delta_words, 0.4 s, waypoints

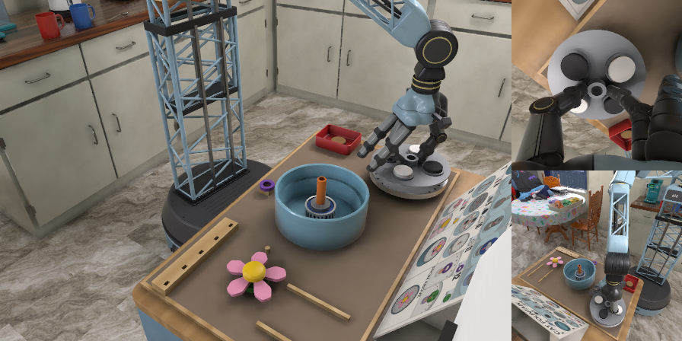R 359 582 866, 0 100 0, -98 0 -17, 30, tips 0 -28 176, 30 115 166, 0 26 178, -30 114 166. Camera 666, -2 58 82, 100 4 0

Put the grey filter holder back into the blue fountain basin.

R left 2 up 5 near 1 close 15t500504499i500502498m500495499r500496502
